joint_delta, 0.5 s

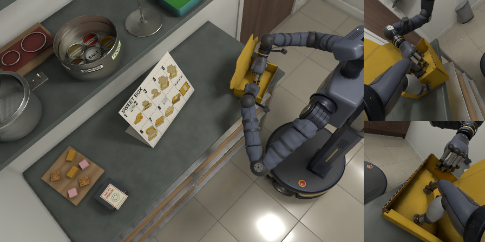R joints 51 21 -51 100 80 -86 -40, 445 12 837, 0 1 -100, -24 97 1, 71, tips 18 4 124, 21 91 125, 4 89 125, -12 31 64, -21 38 54. L joints 20 58 -20 130 87 -65 -37, 404 164 874, 21 -17 -96, -16 97 -20, 12, tips 14 -29 126, 21 -56 126, 2 -56 124, -15 -57 120, -28 -62 109. Torso joints 599. Base. Camera 43 1029 2392, 34 -31 -89, -79 -61 -9

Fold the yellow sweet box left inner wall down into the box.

R498500496496497499498501t500499500i500500500m500500501r500500500l500500501 L561498452596329446598499t500501500i500500500m500501499r501503500l500500499 B500500500
